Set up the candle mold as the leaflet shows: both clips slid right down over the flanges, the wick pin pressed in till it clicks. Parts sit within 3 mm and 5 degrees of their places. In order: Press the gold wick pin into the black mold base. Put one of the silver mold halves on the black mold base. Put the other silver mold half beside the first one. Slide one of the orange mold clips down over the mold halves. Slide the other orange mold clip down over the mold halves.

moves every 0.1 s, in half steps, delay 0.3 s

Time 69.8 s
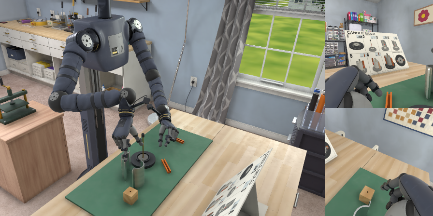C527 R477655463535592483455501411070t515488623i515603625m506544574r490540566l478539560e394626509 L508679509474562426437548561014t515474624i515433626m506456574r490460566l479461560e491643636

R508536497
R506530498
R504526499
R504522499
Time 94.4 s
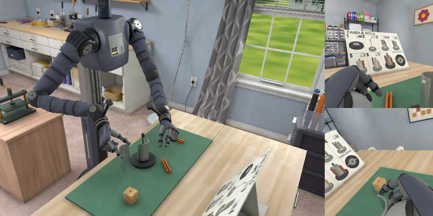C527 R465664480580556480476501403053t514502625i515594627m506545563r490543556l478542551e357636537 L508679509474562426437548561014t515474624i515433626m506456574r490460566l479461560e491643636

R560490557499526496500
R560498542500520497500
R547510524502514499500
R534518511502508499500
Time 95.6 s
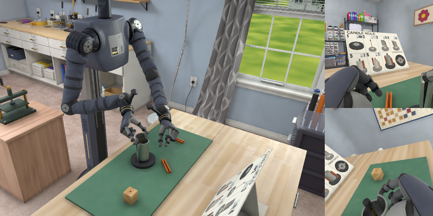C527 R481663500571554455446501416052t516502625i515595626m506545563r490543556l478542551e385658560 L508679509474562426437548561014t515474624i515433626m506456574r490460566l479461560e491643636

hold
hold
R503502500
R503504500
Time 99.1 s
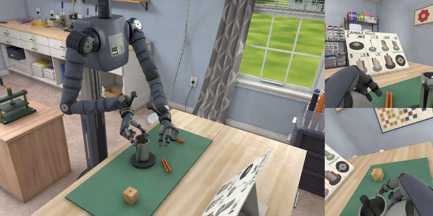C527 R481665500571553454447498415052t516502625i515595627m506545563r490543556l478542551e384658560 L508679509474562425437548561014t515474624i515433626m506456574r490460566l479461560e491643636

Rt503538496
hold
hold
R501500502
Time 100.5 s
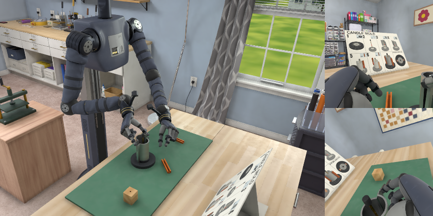C527 R482665500571554454447498415052t515502625i515595627m506545563r490543556l478542551e385658560 L508679509474562426437548561014t515474624i515433626m506456574r490460566l479461560e491643636

hold
R498504501
hold
hold
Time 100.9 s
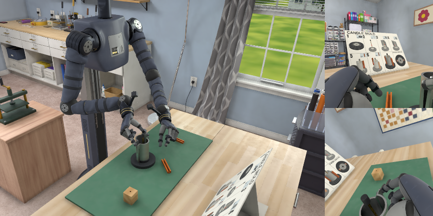C527 R481665500571553454447498415052t516502625i516595627m506545563r490543556l478542551e384658560 L508679509474562425437548561014t515474624i515433626m506456574r490460566l479461560e491643636

R500498500
R500494500
R502492499
R502490499
R500492500
hold
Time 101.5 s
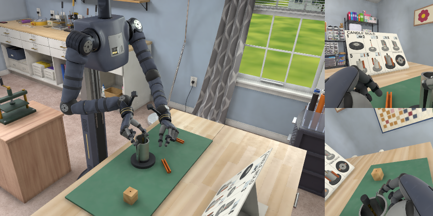C527 R481665500571554454447498415052t516502625i515595627m506545563r490543556l478542551e384658560 L508679509474562426437548561014t515474624i515433626m506456574r490460566l479461560e491643636

hold
R500498500
hold
R502502499
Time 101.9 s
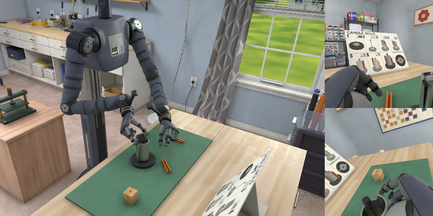C527 R481664500571554454447498415052t516502625i515595626m506545563r490543556l478542551e385658559 L508679509474562426437548561014t515474624i515433626m506456574r490460566l479461560e491643636

R502506499
R500506500
R498506501
R497506502
R497504502
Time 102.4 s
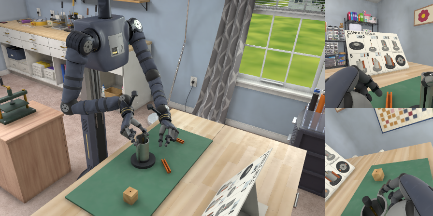C527 R482665500571554454447498415052t516502625i515595626m506545563r490543556l478542551e385658559 L508679509474562426437548561014t515474624i515433626m506456574r490460566l479461560e491643636

hold
hold
R501502502
hold
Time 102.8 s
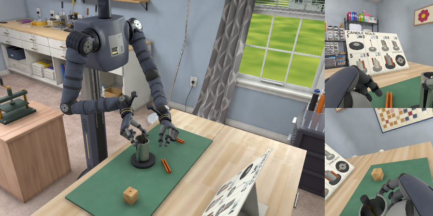C527 R481665500571554454447498415052t516502625i515595627m506545563r490543556l478542551e384658560 L508679509474562426437548561014t515474624i515433626m506456574r490460566l479461560e491643636

hold
R502502496
R504502492
R502502493
R499502496i502466499
R500498500
R500498503
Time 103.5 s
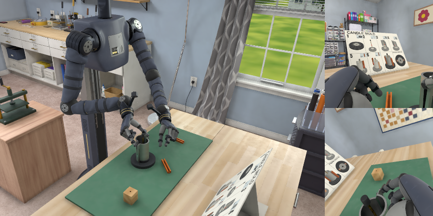C527 R482666499571554454447498415052t517502625i515595627m506545563r490543556l478542551e385658560 L508679509474562425437548561014t515474624i515433626m506456574r490460566l479461560e491643636

R499498506
R499498508
hold
R500500503
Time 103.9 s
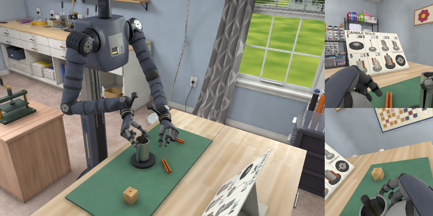C527 R482666499571554454447498415052t516502625i515595626m506545563r490543556l478542551e385658560 L508679509474562426437548561014t515474624i515433626m506456574r490460566l479461560e491643636

hold
hold
R502502499502500503500
R505504496504500505500
R505504496504500505500
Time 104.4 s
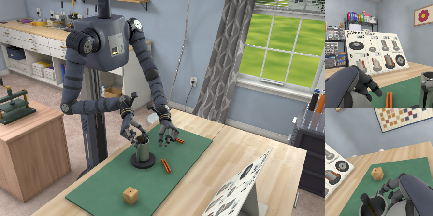C527 R482666500571554454447498415052t515502625i515595626m506545563r490543556l478542551e384658560 L508679509474562426437548561014t515474624i515433626m506456574r490460566l479461560e491643636

R505504496502500506500e510500490
R505504496503500508500e511500489
R503504498505500506500e511500491
R502502499
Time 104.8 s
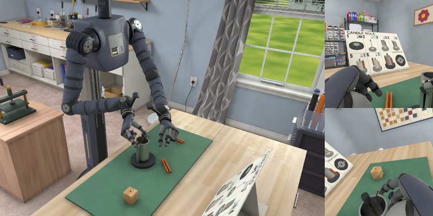C527 R482667499569557455447498415052t515502625i515595626m506545563r490543556l478542551e386659560 L508679509474562426437548561014t515474624i515433626m506456574r490460566l479461560e491643636

hold
R500500500
hold
Rt501529498i501474501 L502498503
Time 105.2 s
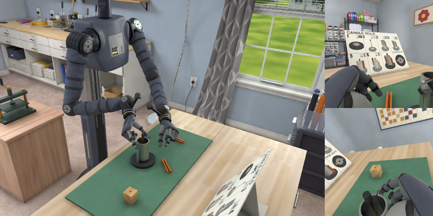C527 R483668499567560457447498415052t515502625i515595626m506545563r490543556l478542551e388659558 L508679509474562426437548561014t515474624i515433626m506456574r490460566l479461560e491643636

Rt500510500i500491501 L520492520500504500500
Rt500499500i500501500 L541486539498508501500
Rt500498500i500502500 L558480554498512501500
R500498503t500497500i500503500 L564476562500514503500
R492486506t500496500i500502499 L569472565500514503500
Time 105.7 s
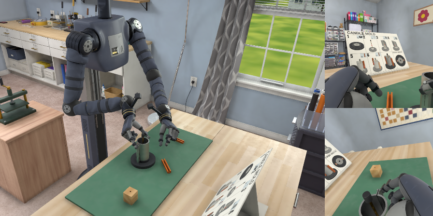C527 R483668499567560457447499415053t516502625i515596626m506545563r490543556l478542551e388659558 L510678511474562426438548562014t515474624i515433626m506456574r490460566l479461560e494643638

R486470508500502500500t500489499i501505499m500499505r500498503l500498504 L569472565500516503500e565460551
R496456511502508503500i501506498m500500506r500499503l500499503 L569470568500516503500
R512450509505514506500t500493499i500507498m500500506r500498506l501498506 L568472571500516503500
R538444503508520507500t500497499i500505498m500500506r500499503l501500503e601504487 L570472570500516503500
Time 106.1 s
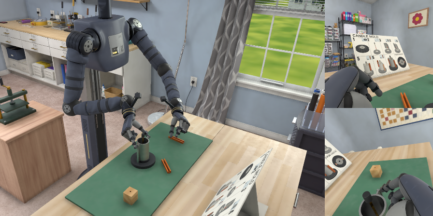C527 R482667499567560457447498415058t515498625i515598626m506545563r490543556l478542551e387659558 L523673524466561428443548567014t515474624i515433626m506456574r490460566l479461560e511636650

R558444500510528510500m500499505r500500502l500500503e632492465 L563476565500514503500
R578454495513534513500i500503499m500499504r500500502l500500502e661478468 L541486539500510503500
R589470494514538515500e671464491 L514496512
R588498492517540515500m500500501r500500502e655452506
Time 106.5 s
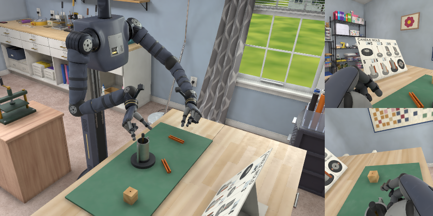C527 R484656501561564453439500421070t515489623i515603625m506544570r490541562l479540556e399660558 L537667539457560432450547573014t515474624i515433626m506456574r490460566l479461560e521628660

R579526494517538515500r500500502l501500501
R565552495514536515500e601446502
R550570496513534513500l500500501e579444484
R535574496513532510500r500499501e562446479
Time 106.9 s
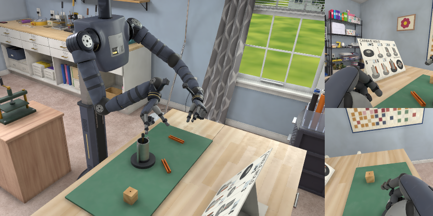C527 R502651499539575446419499441071t515488623i515605624m506544574r490541563l478540558e434653555 L543665544453559434453546575014t515474624i515433626m506456574r490460566l479461560e524625662

R522564496512526509500e552452482
R509538498508514507500r500499501
L498498501
R498500501
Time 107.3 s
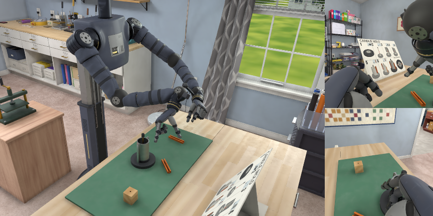C527 R513664498517583446407496464072t515488623i515605624m506544574r490541565l478540559e453640553 L542665544454559434453546575014t515474624i515433626m506456574r490460566l479461560e524625662

hold
R497504500t500509501i500496501
R494520499t500517502i500489502
R490536497i500489501
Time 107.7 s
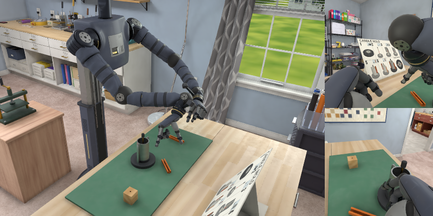C527 R514669498511585448405494470072t515488623i515605624m506544574r490540566l478540559e456637552 L542665544453559434453546575014t515474624i515433626m506456574r490460566l479461560e524625662

R488546497t499513500i499487500
R488548497t500511500i500489500
R489546499t500512500i500488500
R487546500t500512500i500488500
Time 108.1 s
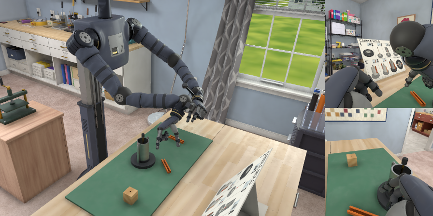C527 R513673498511585448405494470053t516502625i515595626m506544574r490540566l478540559e455638552 L542665544454559434453546575014t515474624i515433626m506456574r490460566l479461560e524625662

R488546497t500510500i500488500
R490542497t500509500i500488500
R493534498t500508500i500490500
R496526498t501506498i501491498m500500499r500500499e495498491
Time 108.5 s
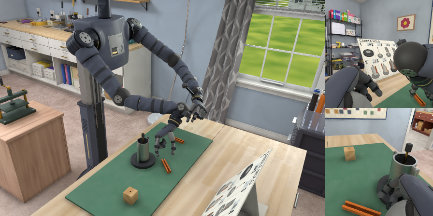C527 R510684497511585448405494470032t515515625i515581625m506544574r490540566l478540559e453640554 L542665544454559434453546575014t515474624i515433626m506456574r490460566l479461560e524625662

R499512498t500501500i500497500m500500501r500501500
Rt499505499i500493499m500499500
Rt499518495i502483495m500500498r500501498l501500498
Rt501530489i505472488m500500497r500500497
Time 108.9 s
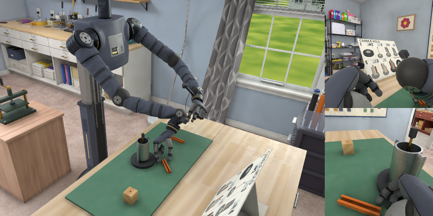C527 R509691497512584448405494469015t516525624i515568625m506544574r490540566l478540559e453640553 L542665544454559434453546575014t515474624i515433626m506456574r490460566l479461560e524625662

Rt497497501i499506501m500501501r500499501l501499501
Rt496493502i499510503r500500502l500500502
R497504500t496491502i499512503r500500502l500500502
Rt495491502i499507501
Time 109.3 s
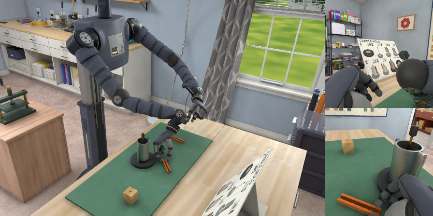C527 R509692497512585448405494469003t518532622i516559623m506543572r490541564l479540558e453640553 L542665544454559434453546575014t515474624i515433626m506456574r490460566l479461560e524625662

Rt496496502i500498500
R503508498501504502500t497501501i501488500
R505512496501510502500t497502501
R503514498501508502500t498502501i501493500
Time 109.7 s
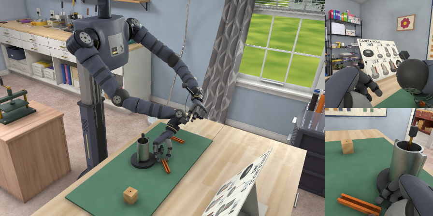C527 R508691497512584448405494470011t518531623i515570626m506544574r490540566l479539560e453640553 L542665544454559434453547575014t515474624i515433626m506456574r490460566l479461560e524625662

R499514496t498499500i500496498
Rt499504498i501489496m500500498r500500498l500500499
Rt499509497i502483494m500500497r500500497l500500497
Rt500512496i503482494l501500497
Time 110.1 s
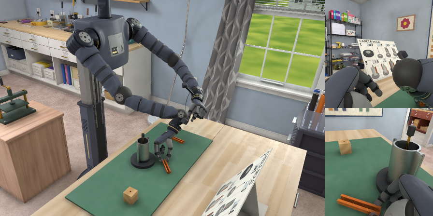C527 R509691497510584447404494474004t517534624i516562627m506544574r490540566l479539560e456637553 L542664545454559434453547575014t515474624i515433626m506456574r490460566l479461560e524625662

Ri503484494m500500497r500500497
R498504497m500500497r500500497l501501498
R496490498m500500497l501500498
R498472497t499512496m500500497r500500497l500500498
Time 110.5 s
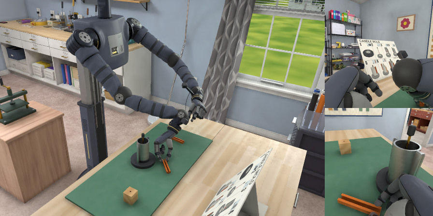C527 R509691497510584447404495474003t517534623i515561625m506544572r490540563l479539557e456638553 L542665545454559434453547575014t515474624i515433626m506456574r490460566l479461560e524625662

R499458498t499509498i501489497m500500497l500500498e491502489
R500458503t499505499i500494499m500500497r500501497l500500498e493500488
R500466503t500505499m500500497l500501498
R500480500m500500497
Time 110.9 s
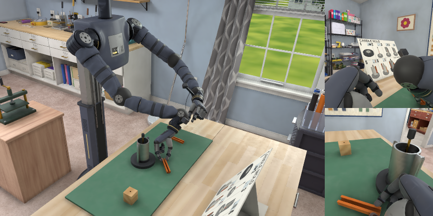C527 R509689496509585448404494474003t516533624i516560625m506544569r490540561l479540555e454639552 L542665544453559434453546575014t515474624i515433626m506456574r490460566l479461560e524625662

Rt501506498i501494498r499501499
hold
hold
R498484491506486508500
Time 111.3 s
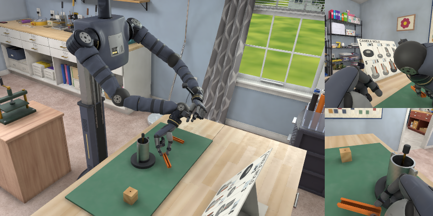C527 R509682497509585448404494474005t515532624i515560626m507545565r490541558l479541553e453639550 L542665544454559434453547575014t515474624i515433626m506456574r490460566l479461560e524625662

R496468482512470519500
R493458475517458525500
R493454472518450529500
R494450469517448532500
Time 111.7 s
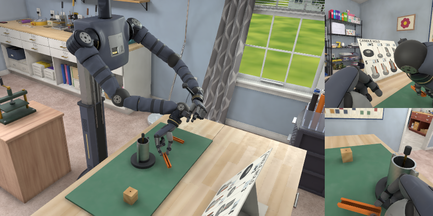C527 R509681496509586450405492470005t516532624i516560626m507544564r490542557l478541552e453639550 L542665544453559434453546575014t515474624i515433626m506456574r490460566l479461560e524625662

R494450469517446535500t501508498i501493498r500501499l500501499
R494448469516446536500t502509497i502491497
R492450471513446536500t502508498i501493498e468482443
R485454474513446536500t501506498i500494498m500500499
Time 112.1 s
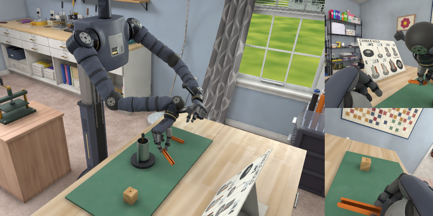C527 R507671491505593464424480438005t516532624i516560626m507544564r490542557l478541552e446640541 L542665544453559434453546575014t515474624i515433626m506456574r490460566l479461560e524625662

R476458479511446537500
R466464483510446538500i501494498m500501500
R460468488505446539500t500508498i501493498
R459470489504446540500t501506499i501494499m500500501
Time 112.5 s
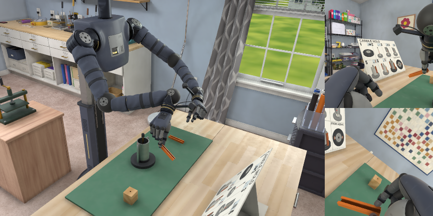C527 R505660485492596473463472411004t517533624i516560626m507544564r490542557l478542551e439636529 L542665544453559434453546575014t515474624i515433626m506456574r490460566l479461560e524625662

R460470491504446540500
R460470498501448540500i501494498e440472456
R462470507498448540500r500500501l501500501e441468457
R462470517496448541500
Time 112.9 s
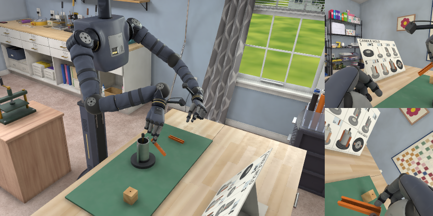C527 R496653481475592471510473404005t517533624i515561626m507545564r490542557l478542551e427634519 L542665544453559434453546575014t515474624i515433626m506456574r490460566l479461560e524625662

R464470526494448541500t500507498i501492498
R469474532491452537500t500506498i501494498
R472484532492458535500t500507498i501493498r500500499l500500499
R478496527494468528500t500506498i501494498
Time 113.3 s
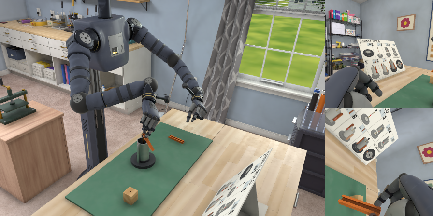C527 R487646482462582457553481418004t517533624i516560625m507545564r490542557l478542552e415627510 L542665544453559434453546575014t515474624i515433626m506456574r490460566l479461560e524625662

R485506520496478518500
R493508511497490510500
hold
R500500500l500500501
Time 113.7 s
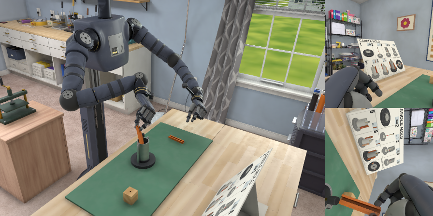C527 R481642488459568439580494440004t517533624i516560625m507545564r490542557l478542552e406623506 L542665544453559434453546575014t515474624i515433626m506456574r490460566l479461560e524625662

hold
R500500500500500500500
R500502503498496504500
R501506504495492509500
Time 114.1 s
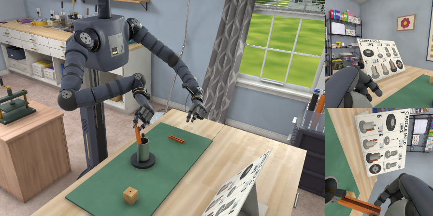C527 R480643489459566436583497444004t517533624i516560625m507545564r490542557l478542552e405622506 L542665544454559434453546575014t515474624i515433626m506456574r490460566l479461560e524625662

R502508506493492511500
R504508505494494512500
R501504502496496508500
hold
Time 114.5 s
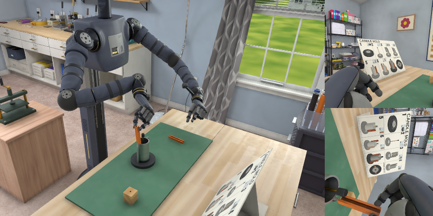C527 R480643489459563434584499446004t517533624i516560625m507545564r490542557l478542552e405622506 L542665544454559434453546575014t515474624i515433626m506456574r490460566l479461560e524625662

R498500501
hold
hold
R500502503500498500500
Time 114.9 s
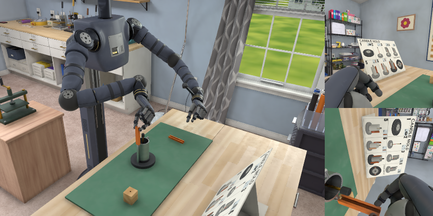C527 R480644490458559431586502449004t517533624i516560625m507545564r490542557l478542552e406622506 L542665544454559434453546575014t515474624i515433626m506456574r490460566l479461560e524625662

R500506503
R498508501498498501500
R498510501
R500512500498500501500
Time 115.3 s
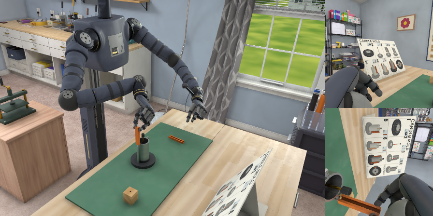C527 R480644490458559431586502449004t517533624i516560625m507545564r490542557l478542552e406622506 L542665544454559434453546575014t515474624i515433626m506456574r490460566l479461560e524625662

R500514500t501507498
R500510500t501506499l501500499
Rl501500500
hold
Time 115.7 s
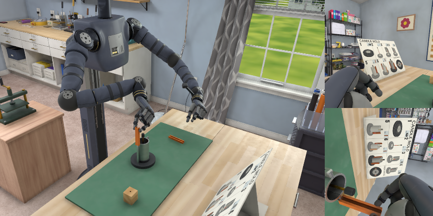C527 R480646490458558430587502450004t516533624i516560625m507545564r490542557l478542552e405623506 L542665544454559434453546575014t515474624i515433626m506456574r490460566l479461560e524625662

hold
R501496502
R501494502
R502494503
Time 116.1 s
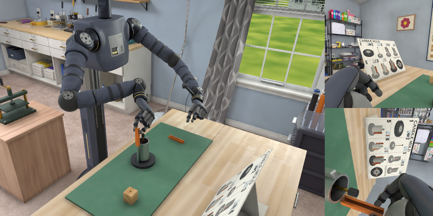C527 R480648490458558430587502450005t517533624i516560625m507545564r490542557l478542552e405623507 L542665544454559434453546575014t515474624i515433626m506456574r490460566l479461560e524625662

R501496504
hold
hold
hold
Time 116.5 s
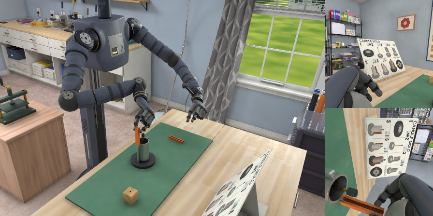C527 R481647491458558430587502450005t517533624i516560625m507545564r490542557l478542552e406623507 L542665544454559434453546575014t515474624i515433626m506456574r490460566l479461560e524625662

hold
R499500498
R499502498
R499506498
R499508498
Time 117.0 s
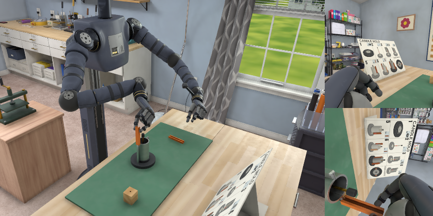C527 R481647491458558430587502450005t517533624i516560625m507545564r490542557l478542552e406623507 L542665544454559434453546575014t515474624i515433626m506456574r490460566l479461560e524625662

R499510498
Rt502508497i501493498
Rt501507498i500495499m500500499l500500499
hold
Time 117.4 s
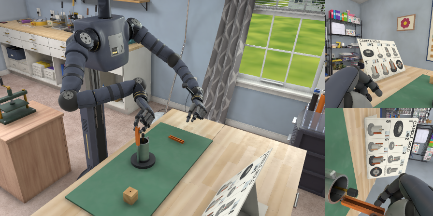C527 R480647491458557430587502450004t516533624i516560625m507545564r490542557l478542552e406624507 L542665544454559434453546575014t515474624i515433626m506456574r490460566l479461560e524625662

Rt500506498m499500500
Ri501493498m500500501l500500501
hold
R498500501498496501500
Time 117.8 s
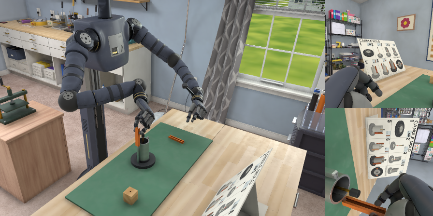C527 R480648490458558430587502450004t517534624i515561626m507545563r490542557l478542551e405624507 L542665544454559434453546575014t515474624i515433626m506456574r490460566l479461560e524625662

R498500501500492500500
R497500502500488500500
R496500501500488500500
hold
